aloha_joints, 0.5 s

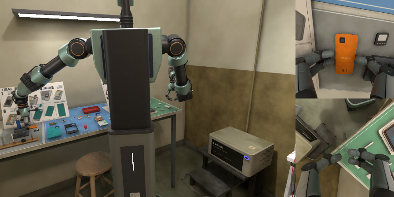R joints 17 16 97 16 -113 -76, 490 -321 95, 0 0 -100, 20 98 0, 13, tips 0 -15 130, 12 14 130, -12 15 131. L joints 2 60 43 67 -70 -11, 308 734 7, 0 0 -100, -86 -51 0, 47, tips 0 33 130, 12 -31 131, -12 -31 131. Torso joints 771. Base. Camera -872 -36 511, 96 -6 -27, -7 -100 -3
[0.039, 1.048, 0.757, 1.164, -1.224, -0.193, 0.37, 0.000, 0.033, 0.130, 0.012, -0.031, 0.131, -0.012, -0.031, 0.131, 0.289, 0.274, 1.694, 0.287, -1.976, -1.333, 0.10, 0.000, -0.015, 0.130, 0.012, 0.014, 0.130, -0.012, 0.015, 0.131, 0.771, 0.000, 0.000, 0.000]

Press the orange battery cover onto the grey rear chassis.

[0.025, 1.050, 0.766, 1.172, -1.219, -0.188, 0.37, 0.000, 0.033, 0.130, 0.012, -0.032, 0.131, -0.012, -0.032, 0.131, 0.289, 0.274, 1.694, 0.286, -1.976, -1.333, 0.10, 0.000, -0.015, 0.130, 0.012, 0.015, 0.131, -0.012, 0.015, 0.131, 0.771, 0.000, 0.000, 0.000]
